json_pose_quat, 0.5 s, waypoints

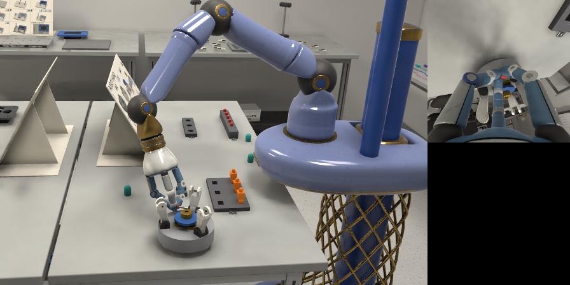R 481 229 884, -30 30 -91, -86 33 39, 3, tips 0 -4 144, 12 5 146, -11 5 146. Base. Camera 560 1333 1526, -14 -91 -39, -99 14 4
{"arm": {"position": [0.481, 0.229, 0.884], "rotation": [0.043, 0.540, -0.814, -0.211], "gripper": 0.003, "thumb": [0.000, -0.004, 0.144], "index": [0.012, 0.005, 0.146], "middle": [-0.011, 0.005, 0.146]}, "base": [0.000, 0.000, 0.000]}

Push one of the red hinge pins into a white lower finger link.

{"arm": {"position": [0.475, 0.232, 0.884], "rotation": [0.039, 0.541, -0.815, -0.204], "gripper": 0.000, "thumb": [0.000, -0.002, 0.143], "index": [-0.001, 0.003, 0.140], "middle": [0.001, 0.001, 0.140]}}
